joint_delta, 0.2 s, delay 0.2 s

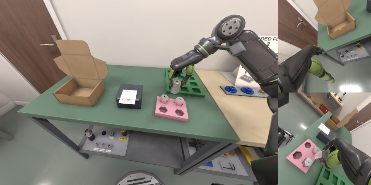R joints 93 59 -60 101 118 -90 -29, 412 -218 994, 0 0 -100, 20 98 0, 15, tips 19 26 124, 20 66 126, 6 45 63, -10 43 56, -22 41 51. L joints -16 77 73 125 95 -110 24, 280 423 1004, 0 0 -100, -100 0 0, 96, tips 15 12 123, 21 -106 124, 4 -106 125, -13 -107 122, -28 -104 102. Torso joints 256. Base. Head -8 41. Camera 104 -11 1233, 74 -10 -66, -14 -99 0

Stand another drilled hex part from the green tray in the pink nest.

R495449512560558494468486t504529489i500470487m500500500r500500500l501500500 L501502501498501499501500 T499 B500500500
